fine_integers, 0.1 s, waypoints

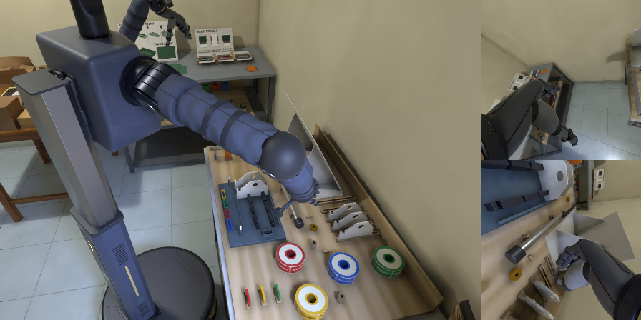R 425 -493 116, 53 -38 -76, 50 86 -8, 17, tips 15 30 124, 21 63 125, 4 63 125, -12 63 121, -28 65 110. L 528 295 481, 0 0 -100, -100 0 0, 96, tips 15 12 123, 21 -106 124, 4 -106 125, -13 -107 122, -28 -104 102. Base. Camera -305 -808 891, 58 53 -62, 67 -75 -1
42470,-49251,11568,6048,23874,-3281,1733,1498,3042,12434,2102,6282,12515,372,6268,12484,-1231,6295,12134,-2760,6520,10958,52779,29495,48148,22207,-22203,-6,9600,1503,1198,12309,2112,-10566,12424,398,-10620,12530,-1256,-10690,12154,-2816,-10436,10223,0,0,0

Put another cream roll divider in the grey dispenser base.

44300,-52217,11053,5953,23648,-3531,1755,1512,3028,12451,2099,6287,12514,374,6195,12486,-1189,6253,12134,-2773,6470,10952,52812,29519,48094,22213,-22202,-5,9600,1502,1198,12309,2112,-10566,12424,398,-10620,12530,-1257,-10690,12154,-2817,-10436,10223,76,-1,7
